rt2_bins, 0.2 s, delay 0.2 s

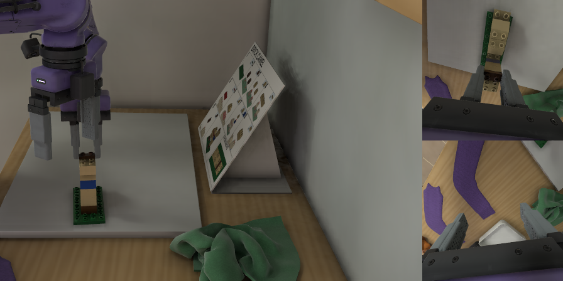R 453 -318 282, 0 0 -100, 56 83 0, 94. L 445 -51 153, 0 0 -100, 99 15 0, 31. Base. Camera 617 -1268 662, 6 93 -37, 100 -5 5

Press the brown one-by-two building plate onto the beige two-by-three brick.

0 128 128 128 128 128 128 0 128 128 127 128 128 128 255 128 128 128
